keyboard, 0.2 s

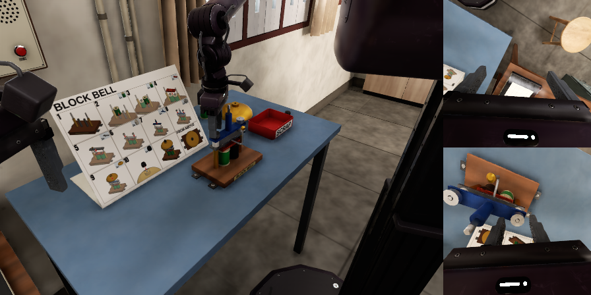R -18 403 698, 0 100 0, -26 0 -97, 43. L -219 225 205, 0 100 0, -29 0 -96, 110. Base. Camera 1382, 0 56 83, 100 0 0

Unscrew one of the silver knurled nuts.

R> f7
